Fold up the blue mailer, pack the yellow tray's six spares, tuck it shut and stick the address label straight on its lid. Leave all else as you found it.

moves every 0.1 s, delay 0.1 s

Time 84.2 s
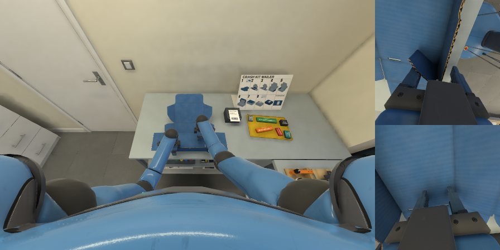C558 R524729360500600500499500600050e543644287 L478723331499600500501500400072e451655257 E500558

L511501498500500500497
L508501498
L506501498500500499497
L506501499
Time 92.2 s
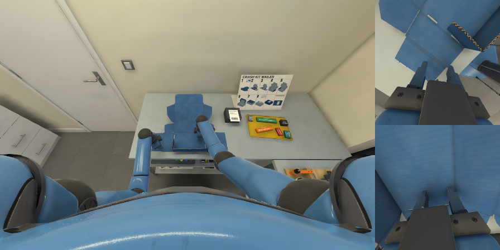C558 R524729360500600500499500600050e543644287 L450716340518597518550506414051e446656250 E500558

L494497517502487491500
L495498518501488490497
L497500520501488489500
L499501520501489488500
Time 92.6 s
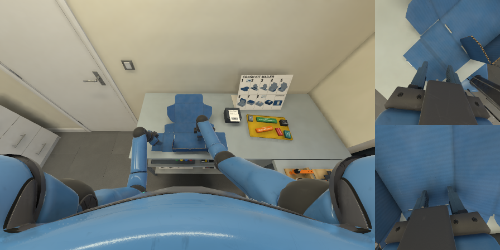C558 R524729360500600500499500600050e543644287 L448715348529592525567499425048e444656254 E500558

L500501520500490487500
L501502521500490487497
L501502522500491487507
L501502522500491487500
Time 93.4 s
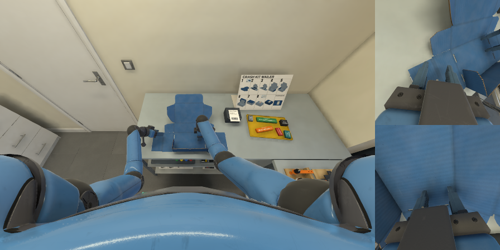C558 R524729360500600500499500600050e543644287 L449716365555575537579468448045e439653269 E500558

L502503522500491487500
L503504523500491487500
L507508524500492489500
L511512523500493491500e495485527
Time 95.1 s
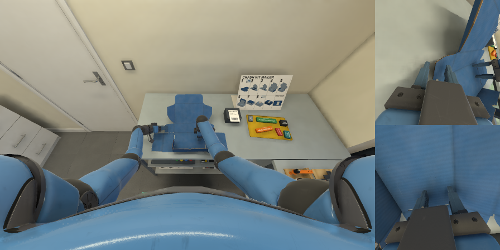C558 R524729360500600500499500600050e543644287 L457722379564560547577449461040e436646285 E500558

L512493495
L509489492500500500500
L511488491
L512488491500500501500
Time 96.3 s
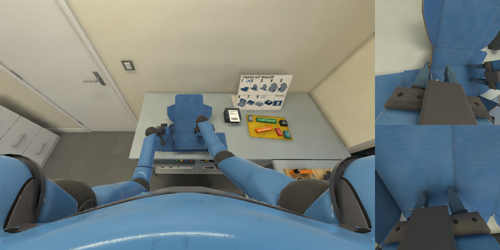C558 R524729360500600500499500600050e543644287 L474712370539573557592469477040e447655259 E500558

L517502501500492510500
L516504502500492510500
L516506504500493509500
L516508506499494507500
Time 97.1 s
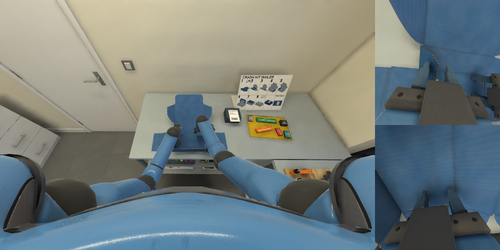C558 R524729360500600500499500600050e543644287 L487716373510578561599492494040e454654265 E500558

L509514512500499501500
L507513511499499502500
L505510509
L503507507500499500500
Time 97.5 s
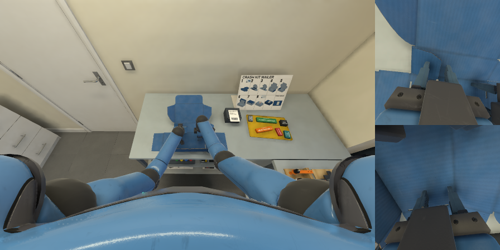C558 R524729360500600500499500600050e543644287 L491722377507579561600494496040e458651272 E500558

hold
hold
hold
L499499499
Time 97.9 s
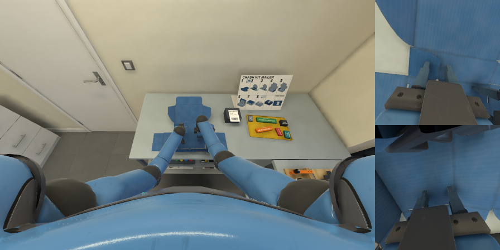C558 R524729360500600500499500600050e543644287 L491723378507579561600494497040e458651273 E500558

L498496496500501500500
L495491492500502499500
L493487490500502498500
L489486490499501498500
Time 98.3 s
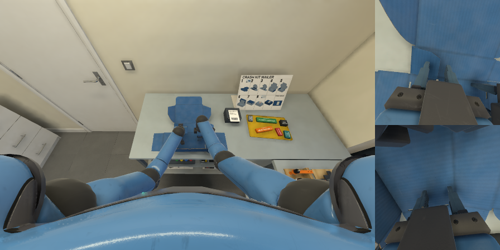C558 R524729360500600500499500600050e543644287 L490719375509578561600493495040e455653267 E500558

L487487491499502497500
L484490493500503496500
L481492495500504495500
L481495498500506492500
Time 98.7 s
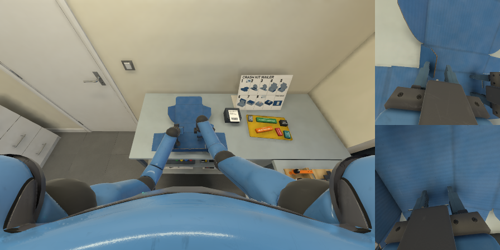C558 R524729360500600500499500600050e543644287 L483714371515578561599488491040e451655260 E500558

L482497500500508490500
L487498501500507491500
L492499501500504494504
L495498499
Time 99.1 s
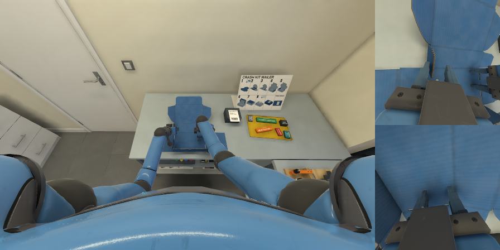C558 R524729360500600500499500600050e543644287 L477712370531575558595475481040e448655258 E500558

L497495497
L498496498500500500497
hold
hold
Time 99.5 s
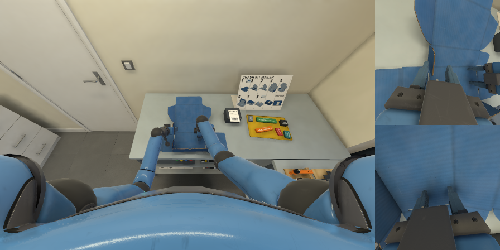C558 R524729360500600500499500600050e543644287 L475710368533574558595474481044e447656256 E500558

hold
hold
hold
L500502502498500501500
L500504503495500502497
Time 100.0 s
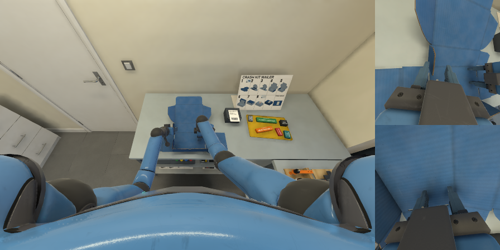C558 R524729360500600500499500600050e543644287 L475710368532575558595474481041e447656256 E500558

L500506504491499504507
L500508505488498505505
L500508505486498506500
L499508505486498506505
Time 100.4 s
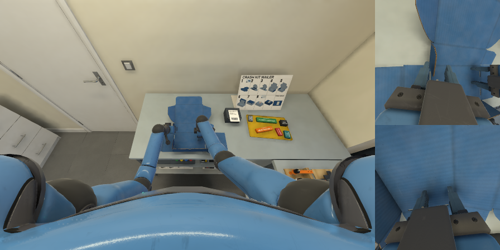C558 R524729360500600500499500600050e543644287 L475713370526584547596478486038e449654265 E500558

L499508504485498507500
L499508504485498507490
L499507504485498506500
L499508504485498506500
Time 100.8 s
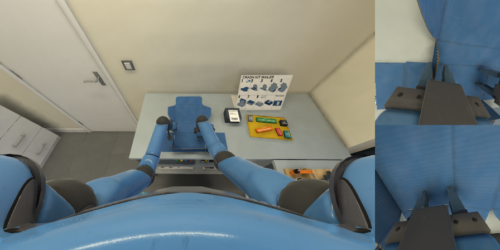C558 R524729360500600500499500600050e543644287 L474716371516595528599485493028e452649278 E500558

L499508504486498507500
L499507504486498507500
L499506504486498506500
L499505504487498505503
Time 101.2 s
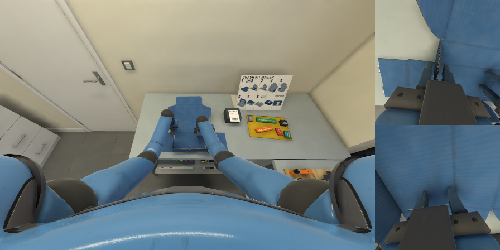C558 R524729360500600500499500600050e543644287 L474719372506600508600494498028e456641294 E500558

L499504503490499504500
L500503503494499503500
L500502502
L500501501499500500495
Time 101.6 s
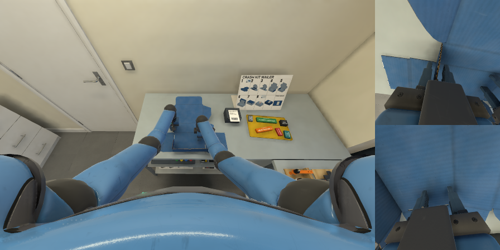C558 R524729360500600500499500600050e543644287 L474720373500600495600500501031e458634303 E500558

hold
hold
hold
L500501502
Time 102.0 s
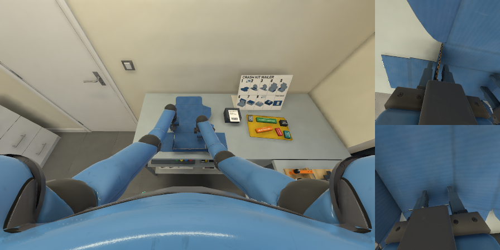C558 R524729360500600500499500600050e543644287 L474720373500600495600500501026e458633303 E500558

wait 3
L500501501499500500491
hold
L500501502500500500500
L500501501500500500492
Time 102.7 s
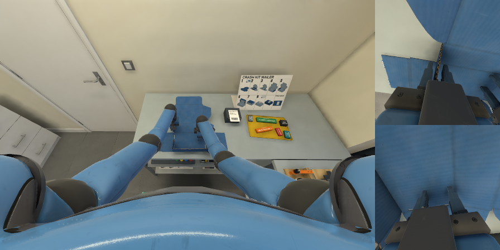C558 R524729360500600500499500600050e543644287 L474720373500600494600500501017e458633303 E500558

L500501501
L500501502500500500496
L500501502
hold
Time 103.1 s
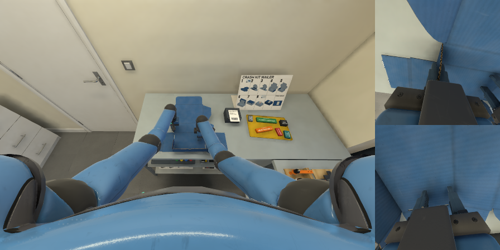C558 R524729360500600500499500600050e543644287 L474720373500600494600500500007e458633303 E500558

hold
L500501502500500500497
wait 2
R501506498 L501501502501500500500
R500503497 L501501501503500500500
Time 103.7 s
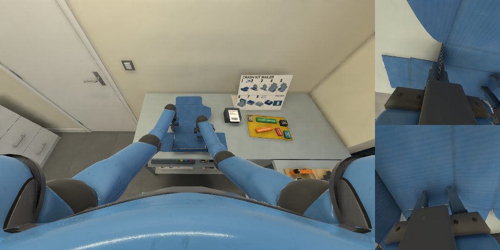C558 R524729360500600500499500600050e543644287 L473720373500600494600500500006e458634303 E500558

R498498496 L500501500507500500500
R494494494 L500500499509499500500
R489494492 L500500496510499500500
R485497490 L500500495511500500500
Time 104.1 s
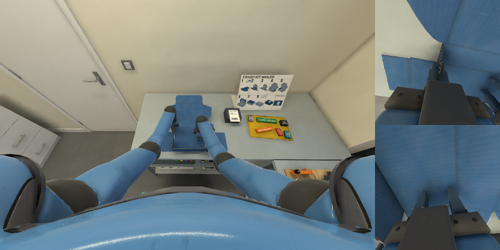C558 R522728357500600499499501600050e542646283 L473720371500600504600500501006e457641291 E500558

R484499490 L500500494511500500500
R485499490 L500500495510500500500
R485500489 L499501497510500500500
R486500490 L499501498510500501500
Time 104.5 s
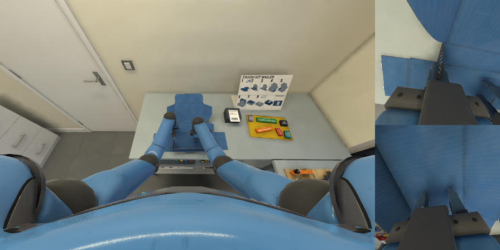C558 R515727353500600499499501600050e540647280 L474720370500598521600500501006e455648280 E500558

R486500491 L500501496510500501500
R487501491500501500500 L501502496509500500500
R491502494 L500502497507500500500
R496504498 L500501498504501500500
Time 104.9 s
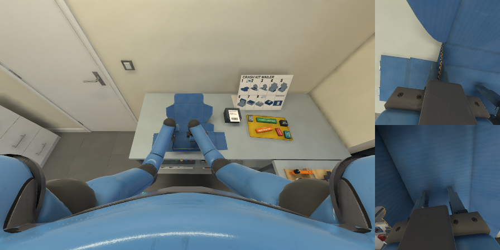C558 R509728349500600499500501600050e539648278 L473720368500594535600500501006e453652271 E500558

R498504500 L500501499502501500500
R499504500
R500505500
R500506500
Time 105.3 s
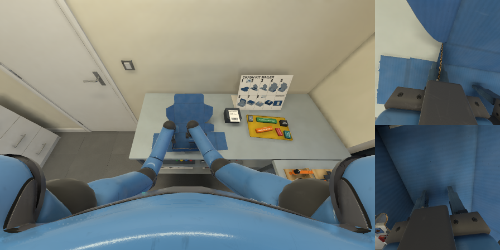C558 R509729349500600499500501600050e538647279 L473720368500593537600500500006e453652270 E500558

R500507499
R500508499
hold
hold
hold
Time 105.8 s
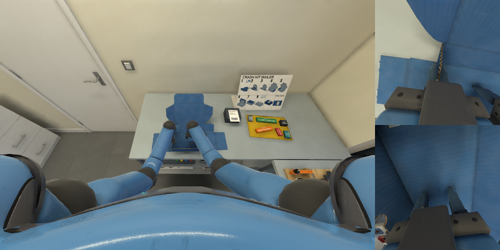C558 R508729349500600500500500600050e538647279 L473720369500593538600500501006e453652271 E500558

L500501500499500500500
L500501499
L500502497
L500503495
L501504492
L501505490
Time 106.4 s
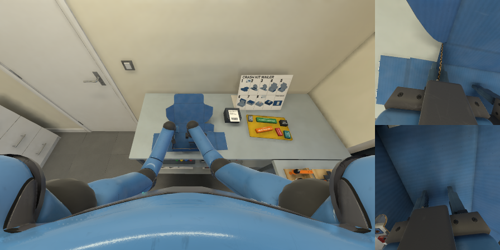C558 R509729349500600500500500600049e538647279 L473720368500592539600500501006e453653269 E500558

L501507488
L501508487
L501510487496501500508
L501511488
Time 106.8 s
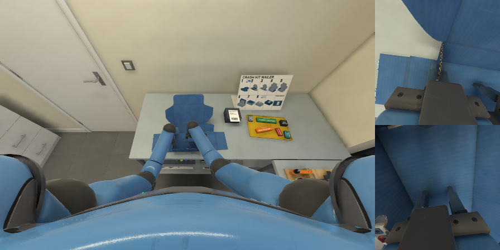C558 R509729349500600500500500600049e538647279 L473721365500591541600500501007e452653266 E500558

L501512488
L501513489
L502510494
L501509496
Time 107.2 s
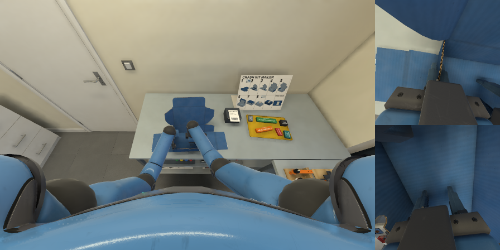C558 R509729350500600500500500600049e538647280 L473724362500592538600500501008e452654265 E500558

L501508497
hold
hold
hold
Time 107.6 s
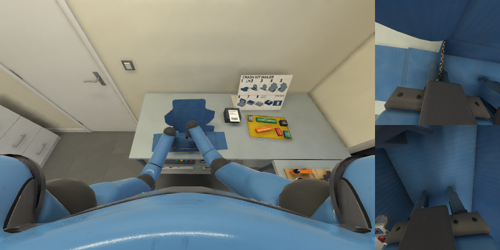C558 R509729350500600500500500600049e538647280 L473725361500592538600500501007e452654264 E500558

L501506500
L501507500
L500509501
L500510501
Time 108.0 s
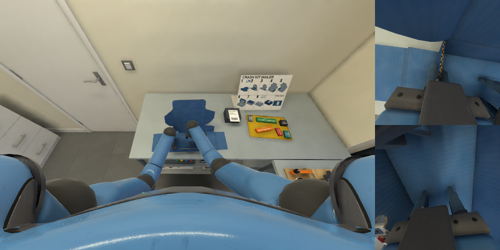C558 R509729350500600500500500600049e538647280 L473726361500592538600500501007e452654264 E500558

L500511502
L501511502
L501511503
L501512503
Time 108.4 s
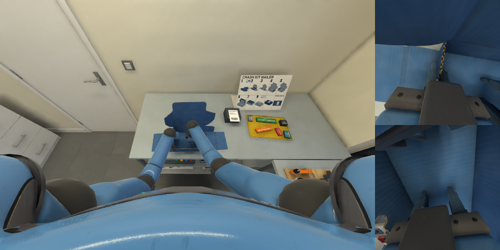C558 R509729350500600500500500600050e538647280 L473728360500593538600500501008e452654264 E500558

L501510504
L501509503499500500500
hold
hold
L501509503499500500492
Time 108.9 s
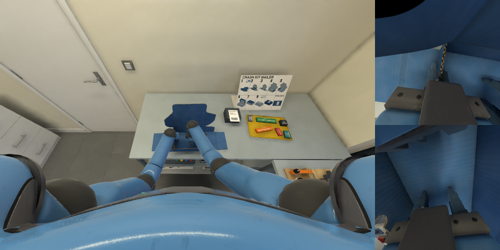C558 R509729350500600500500500600050e538647281 L473728360500593538600500501007e452654265 E500558

hold
hold
hold
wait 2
R500502499 L500509503
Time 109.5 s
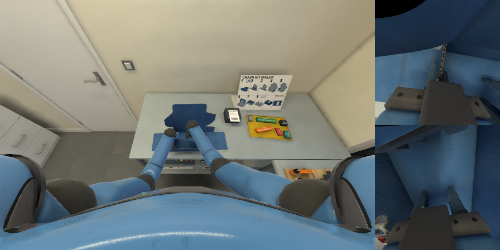C558 R509729350500600500500500600050e538647281 L474728360499593538600500501006e452654265 E500558

R502495499 L500510503
R510485502500500503500
R519479504501500505500 L500511502
R529482504501499507500
